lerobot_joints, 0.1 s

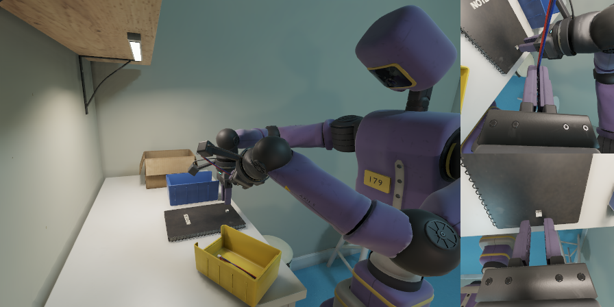R joints 78 58 -68 93 81 -95 31, 399 -257 58, 0 1 -100, 2 -100 -1, 17. L joints 73 6 -49 77 87 -67 22, 421 -141 172, 0 -87 -50, -54 -42 73, 2. Torso joints 280. Camera 608 317 349, -34 -91 -24, -94 35 3
{"right_j1.pos": 78.4, "right_j2.pos": 58.2, "right_j3.pos": -68.2, "right_j4.pos": 92.9, "right_j5.pos": 80.5, "right_j6.pos": -95.4, "right_j7.pos": 31.0, "right_grip.pos": 25, "left_j1.pos": 72.7, "left_j2.pos": 5.5, "left_j3.pos": -49.1, "left_j4.pos": 77.5, "left_j5.pos": 87.4, "left_j6.pos": -66.9, "left_j7.pos": 21.8, "left_grip.pos": 2, "t1.pos": 280.5}

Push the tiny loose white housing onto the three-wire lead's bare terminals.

{"right_j1.pos": 76.1, "right_j2.pos": 58.0, "right_j3.pos": -69.0, "right_j4.pos": 92.3, "right_j5.pos": 78.9, "right_j6.pos": -92.7, "right_j7.pos": 30.8, "right_grip.pos": 25, "left_j1.pos": 72.9, "left_j2.pos": 5.5, "left_j3.pos": -49.2, "left_j4.pos": 77.6, "left_j5.pos": 87.0, "left_j6.pos": -67.0, "left_j7.pos": 3.0, "left_grip.pos": 0, "t1.pos": 280.5}
